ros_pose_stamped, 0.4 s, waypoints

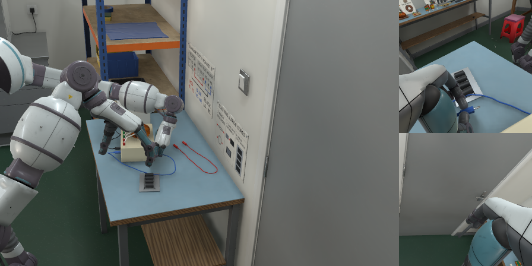R 656 -111 1304, 0 0 -100, 100 0 0, 119, tips 21 -14 152, 30 130 154, 6 130 154. L 503 564 876, -34 6 -94, -29 95 16, 0, tips 24 -41 133, 28 -66 135, 9 -56 78. Base. Camera 1094 -1122 1974, -19 86 -48, 97 24 4
right_pose: {position: {x: 0.6557, y: -0.1109, z: 1.3036}, orientation: {x: -0.707, y: -0.707, z: -0.001, w: 0.001}}
right_gripper: {position: 0.1190}
right_thumb: {thumb_x: 0.0213, thumb_y: -0.0135, thumb_z: 0.1519}
right_index: {index_x: 0.0299, index_y: 0.1296, index_z: 0.1536}
right_middle: {middle_x: 0.0057, middle_y: 0.1302, middle_z: 0.1545}
left_pose: {position: {x: 0.5035, y: 0.5639, z: 0.8764}, orientation: {x: 0.156, y: -0.972, z: -0.055, w: 0.165}}
left_gripper: {position: 0.0000}
left_thumb: {thumb_x: 0.0239, thumb_y: -0.0411, thumb_z: 0.1329}
left_index: {index_x: 0.0281, index_y: -0.0663, index_z: 0.1353}
left_middle: {middle_x: 0.0091, middle_y: -0.0556, middle_z: 0.0782}
base: {forward: 0.0000, left: 0.0000, turn_left: 0.000}

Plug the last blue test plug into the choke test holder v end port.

right_pose: {position: {x: 0.6556, y: -0.1109, z: 1.3035}, orientation: {x: -0.707, y: -0.707, z: -0.001, w: 0.001}}
right_thumb: {thumb_x: 0.0213, thumb_y: -0.0134, thumb_z: 0.1520}
left_pose: {position: {x: 0.4619, y: 0.5411, z: 0.8796}, orientation: {x: 0.397, y: -0.900, z: -0.009, w: 0.176}}
left_thumb: {thumb_x: 0.0259, thumb_y: -0.0547, thumb_z: 0.1270}
left_index: {index_x: 0.0311, index_y: -0.0523, index_z: 0.1260}
left_middle: {middle_x: 0.0091, middle_y: -0.0556, middle_z: 0.0781}
